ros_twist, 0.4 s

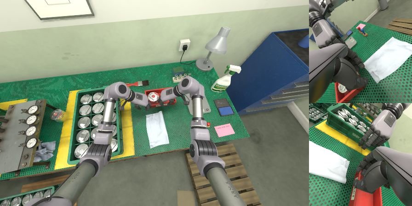R 552 -29 159, 0 0 -100, -9 100 0, 20, tips 15 29 124, 22 64 125, 5 64 125, -11 40 66, -27 38 59. L 504 113 158, 0 0 -100, -11 99 0, 26, tips 15 -26 125, 22 -67 126, 5 -67 125, -11 -40 66, -27 -38 59. Base. Head 6 63. Camera 222 7 823, 44 5 -89, 11 -99 0

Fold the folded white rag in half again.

right_twist: {linear: {x: 0.001, y: -0.002, z: -0.044}, angular: {x: 0.00, y: 0.00, z: 0.00}}
right_gripper: {position: 0.020}
right_thumb: {thumb_x: 0.000, thumb_y: 0.000, thumb_z: 0.000}
right_index: {index_x: 0.000, index_y: 0.000, index_z: 0.000}
right_middle: {middle_x: 0.000, middle_y: 0.000, middle_z: 0.000}
right_ring: {ring_x: 0.000, ring_y: 0.000, ring_z: 0.000}
right_little: {little_x: 0.000, little_y: 0.000, little_z: 0.000}
left_twist: {linear: {x: 0.001, y: 0.000, z: -0.043}, angular: {x: 0.00, y: 0.00, z: 0.00}}
left_gripper: {position: 0.026}
left_thumb: {thumb_x: 0.000, thumb_y: 0.000, thumb_z: 0.000}
left_index: {index_x: 0.000, index_y: 0.000, index_z: 0.000}
left_middle: {middle_x: 0.000, middle_y: 0.000, middle_z: 0.000}
left_ring: {ring_x: 0.000, ring_y: 0.000, ring_z: 0.000}
left_little: {little_x: 0.000, little_y: 0.000, little_z: 0.000}
cmd_vel: {linear: {x: 0.000, y: 0.000}, angular: {z: 0.000}}
head: {pan: 0.00, tilt: 0.00}
